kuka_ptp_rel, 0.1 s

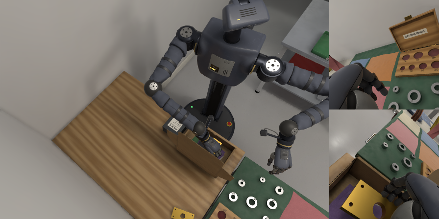R joints 79 8 -107 89 77 -35 3, 445 143 131, 0 0 -100, 14 99 0, 52, tips 15 13 124, 21 80 126, 4 80 125, -13 79 121, -28 88 110. L joints 73 96 -78 131 45 -62 75, 459 421 302, 19 -1 -98, -89 -41 -17, 13, tips 15 -27 124, 15 -67 126, 6 -43 74, -10 -40 66, -22 -39 59. Torso joints 811. Base. Camera 866 133 1386, -37 -25 -89, -49 87 -5

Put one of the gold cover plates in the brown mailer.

R: PTP_REL {A1 -1.37, A2 -1.88, A3 -0.12, A4 -2.83, A5 0.08, A6 0.44, A7 -0.99}
R: GRIP(37.6)
